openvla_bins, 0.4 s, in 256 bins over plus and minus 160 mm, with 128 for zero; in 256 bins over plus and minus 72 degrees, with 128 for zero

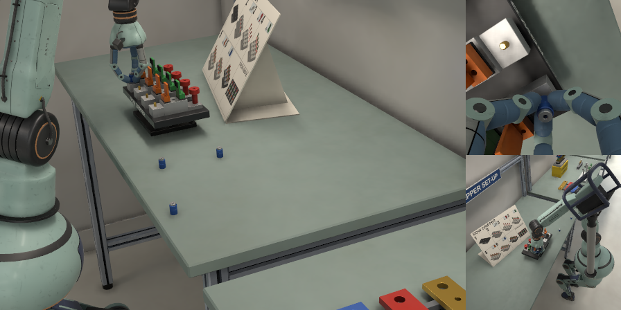R -261 -202 1912, 6 91 41, -79 -21 57, 7, tips 0 -11 144, 11 7 144, -9 5 144. Base. Camera 724, -6 -90 -43

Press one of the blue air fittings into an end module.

128 132 130 128 128 128 47 127 129 127 128 128 128 129 127 126 128 128 128
